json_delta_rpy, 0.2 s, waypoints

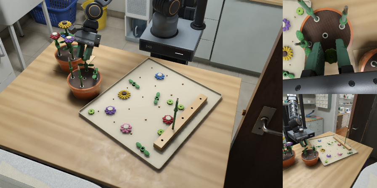R 573 -212 162, 61 -3 -79, -5 -100 0, 23. Base. Camera 1383 331 898, -66 -23 -71, -34 94 2

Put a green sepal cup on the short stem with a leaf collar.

{"arm": {"position": {"x": 0.0, "y": 0.0, "z": -8.1}, "grip": 0.21}}
